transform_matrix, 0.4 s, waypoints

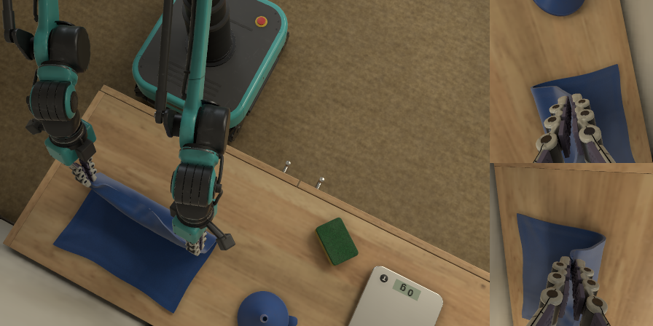R 726 139 123, 28 11 -95, -96 13 -27, 4. L 749 420 124, 29 7 -95, 96 -7 28, 2. Camera 809 567 1219, -23 -12 -96, -46 89 0
right matrix: -0.093 -0.955 0.281 0.726 -0.986 0.128 0.109 0.139 -0.140 -0.267 -0.953 0.123; gripper: 0.004
left matrix: 0.049 0.956 0.288 0.749 0.995 -0.074 0.074 0.420 0.092 0.283 -0.955 0.124; gripper: 0.002

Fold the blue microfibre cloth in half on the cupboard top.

right matrix: -0.345 -0.835 0.428 0.808 -0.880 0.446 0.161 0.131 -0.326 -0.321 -0.889 0.095; gripper: 0.000
left matrix: -0.256 0.862 0.437 0.840 0.967 0.228 0.117 0.412 0.001 0.452 -0.892 0.096; gripper: 0.005
